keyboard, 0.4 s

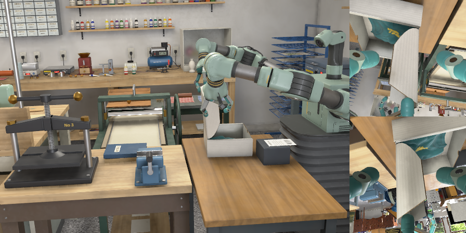R 148 374 1863, 2 80 -61, 75 -42 -52, 74, tips 0 -45 147, 39 22 147, -39 22 147. L 145 375 1455, 3 79 61, -75 42 -51, 74, tips 0 45 147, 39 -22 147, -39 -23 146. Base. Camera 622, -1 27 96, 100 3 0

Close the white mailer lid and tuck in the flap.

R> a28 f12 s14 i1 l2 L> a27 f12 w17 k1 l2
